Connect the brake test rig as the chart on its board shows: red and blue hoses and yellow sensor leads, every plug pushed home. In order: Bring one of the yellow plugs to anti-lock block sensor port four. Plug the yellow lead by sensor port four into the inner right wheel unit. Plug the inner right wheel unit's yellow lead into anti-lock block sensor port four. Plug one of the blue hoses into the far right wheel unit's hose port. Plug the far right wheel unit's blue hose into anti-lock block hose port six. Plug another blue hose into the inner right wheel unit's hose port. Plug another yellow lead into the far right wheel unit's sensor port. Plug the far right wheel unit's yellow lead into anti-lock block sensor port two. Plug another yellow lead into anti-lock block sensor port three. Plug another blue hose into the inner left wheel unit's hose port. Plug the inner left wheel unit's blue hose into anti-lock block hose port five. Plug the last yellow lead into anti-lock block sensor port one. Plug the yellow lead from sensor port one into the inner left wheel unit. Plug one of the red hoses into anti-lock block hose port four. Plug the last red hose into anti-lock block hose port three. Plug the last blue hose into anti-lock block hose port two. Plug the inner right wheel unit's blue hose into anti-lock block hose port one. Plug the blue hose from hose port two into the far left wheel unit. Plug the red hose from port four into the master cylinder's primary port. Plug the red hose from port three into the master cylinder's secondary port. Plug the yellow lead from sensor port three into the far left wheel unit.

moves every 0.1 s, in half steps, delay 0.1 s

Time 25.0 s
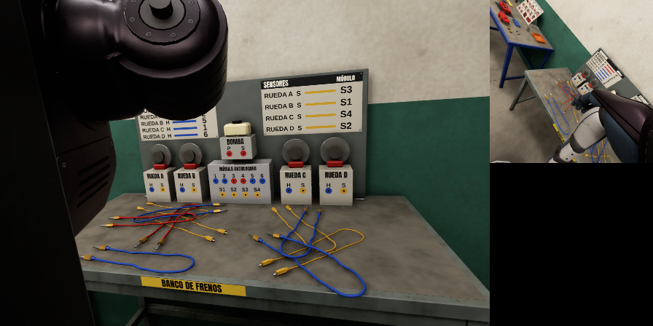C513 R405488344499600499487501599081t513490603i518589604m503589605r489590602l476588586e466421346

hold
E510508
E531525
E554543
E563550
E550539
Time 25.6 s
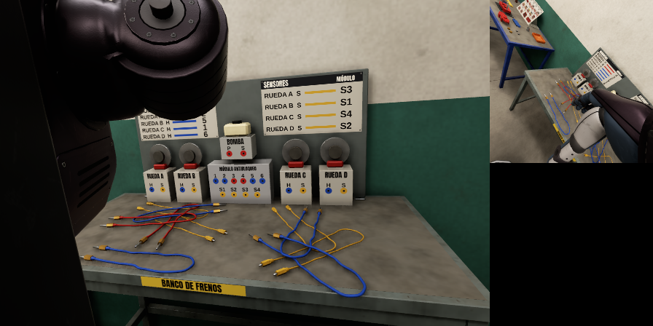C513 R405488344499600499487501599081t513490603i518589604m503589605r489590602l476588586e466421346

hold
hold
hold
hold
hold
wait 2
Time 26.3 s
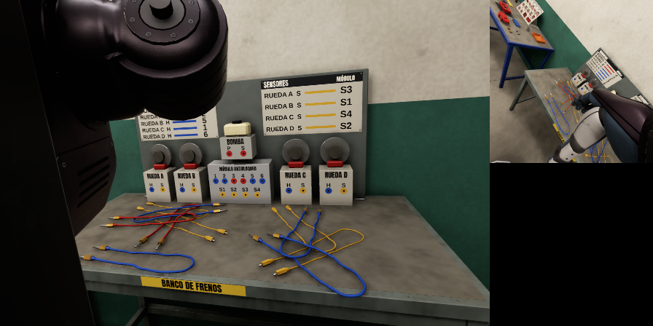C513 R405488344499600499487501599081t513490603i518589604m503589605r489590602l476588586e466421346

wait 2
B501500500
B502501500
B503501500
B504501500
B504501500
B504502500
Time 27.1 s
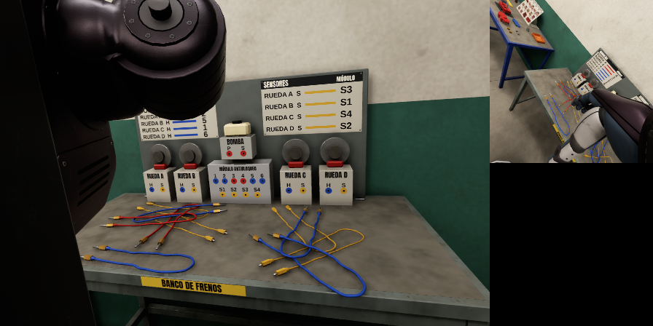C513 R405488345499600499487501599081t513490603i518589604m503589605r489590602l476588586e465421348

B505502500
B506502500
B506502500
B507503500
B508503500
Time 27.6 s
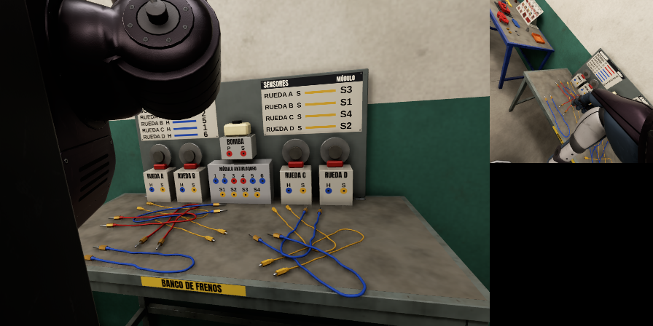C513 R403488348499600499487501599081t513490603i518589604m503589605r489590602l476588586e464421350

R498500500 B508503500
B508503500
B509503500
B510503500
B510503500
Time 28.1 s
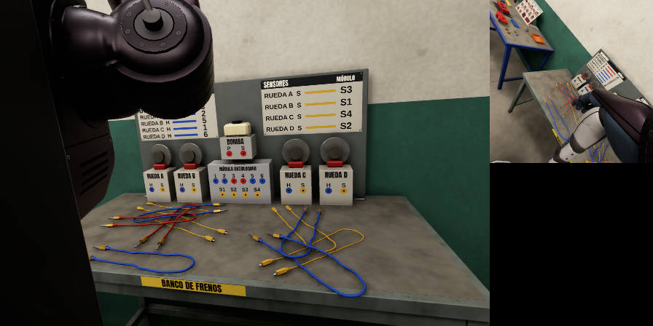C513 R401488352499600499487501599081t513490603i518589604m503589605r489590602l476588586e462421355

B510503500
B511504500
B512504500
B512504500
B512504500
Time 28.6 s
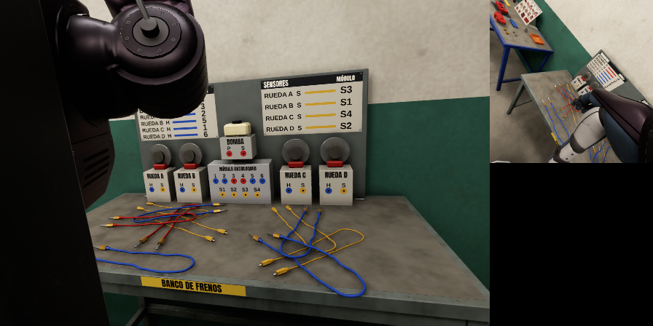C513 R398488358499600499487500599081t513490603i518589604m503589605r489590602l476588586e459421360

B513505500
B513505500
B513505499
B514504499
B515505500
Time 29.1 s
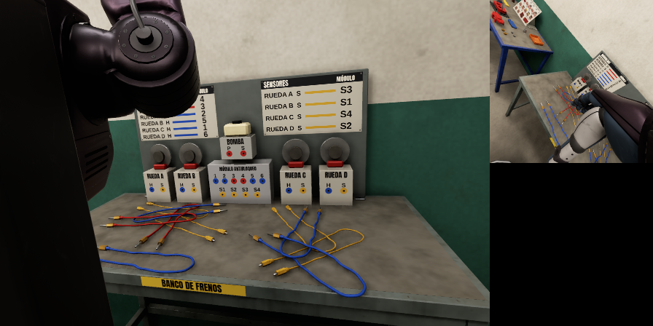C513 R395488365499600499487501599081t513490603i518589604m503589605r489590602l476588586e456421367

B515505500
B515505500
B515505500
B515505500
B515505500
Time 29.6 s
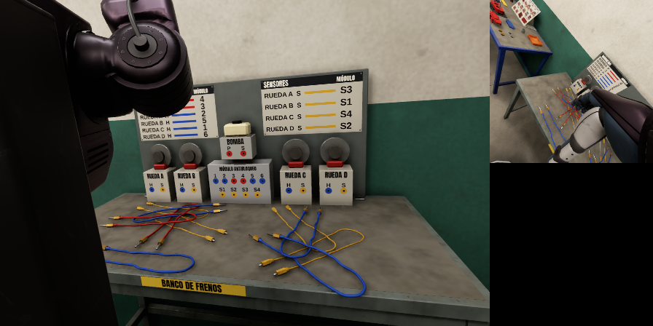C513 R391488373499600499487501599081t513490603i518589604m503589605r489590602l476588586e452421375

B516506500
B516506500
B516505500
B516505500
B516506500
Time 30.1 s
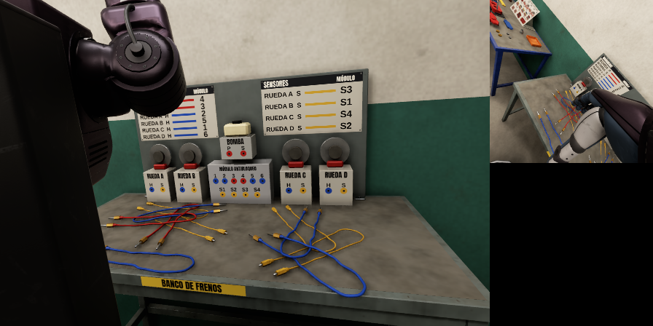C513 R387488381499600499487501599081t513490603i518589604m503589605r489590602l476588586e448421383

B516506500
B516506500
B517506500
B517506500
B516505500
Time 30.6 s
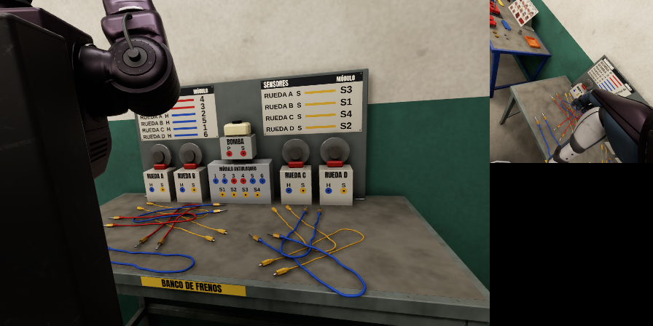C513 R383488389499600499487500599081t513490603i518589604m503589605r489590602l476588586e443421392

B516505500
B516505500
B516506499
B516506499
B516506500
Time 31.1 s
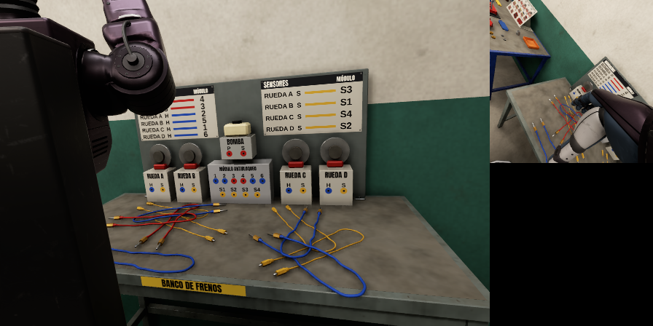C513 R379488398499600499487501599081t513490603i518589604m503589605r489590602l476588586e439421400

B516505500
B516505500
B516505500
B515505500
B515505500
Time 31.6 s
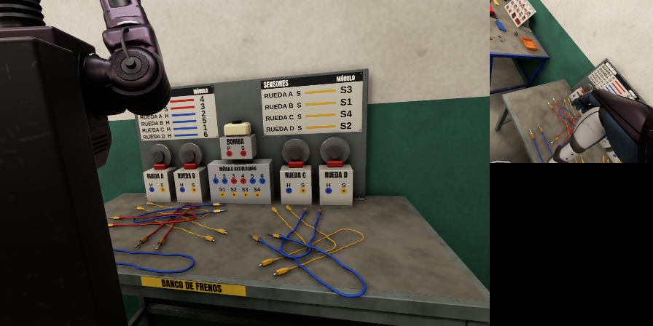C513 R375488406499600499487501599081t513490603i518589604m503589605r489590602l476588586e435421408

B514505500
B514505500
B514505500
B514505500
B513505500
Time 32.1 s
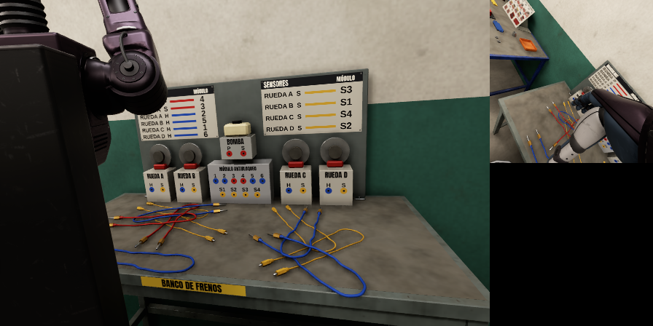C513 R371488414499600499487501599081t513490603i518589604m503589605r489590602l476588586e432421416

B513505500
B513504500
B512504500
B511504500
B511504500
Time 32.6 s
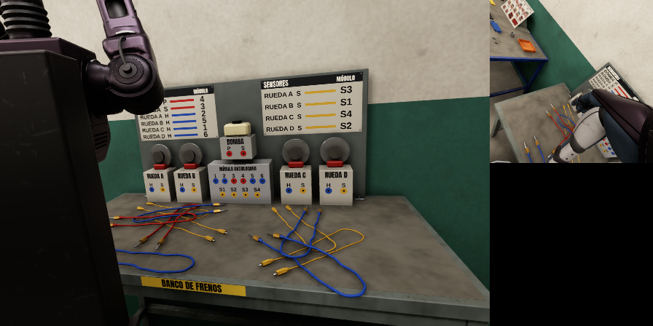C513 R368488421499600499487501599081t513490603i518589604m503589605r489590602l476588586e428421423

B511504500
B510503500
B509503500
B509503500
B509503500
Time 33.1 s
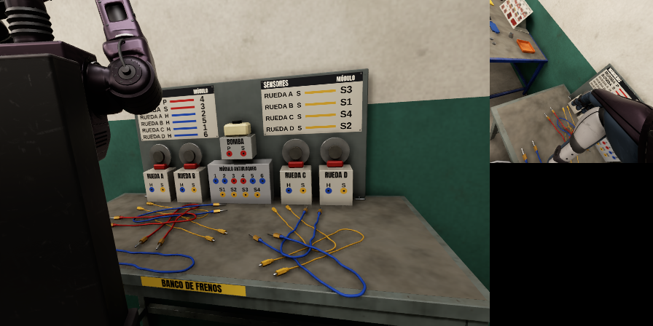C513 R365488426499600499487501599081t513490603i518589604m503589605r489590602l476588586e426421428

B508503500
B507503500
B507502500
B507502500
B506502500
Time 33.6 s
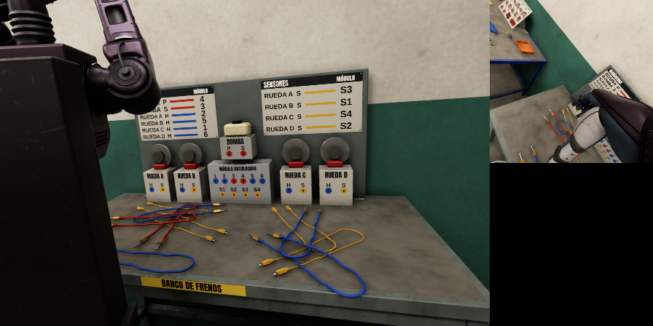C513 R363488430499600499487501599081t513490603i518589604m503589605r489590602l476588586e424421432

B505502500
B504502500
B504501500
B503501500
B503501500
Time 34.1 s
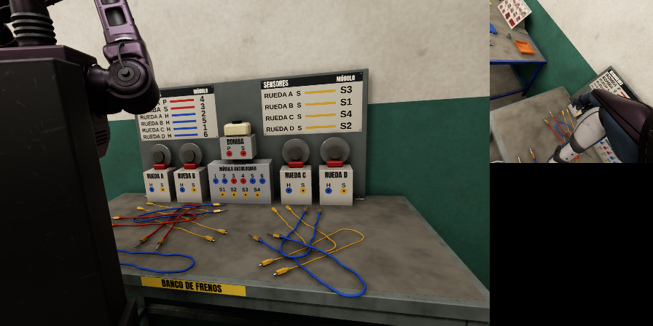C513 R362488433499600499487501599081t513490603i518589604m503589605r489590602l476588586e422421435

hold
B501500500
hold
hold
hold
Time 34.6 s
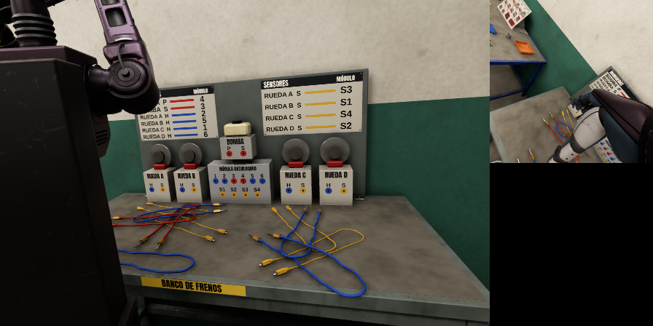C513 R361488434499600499487501599081t513490603i518589604m503589605r489590602l476588586e422421436

hold
E494499
E475493
E449486
E432481
E436482
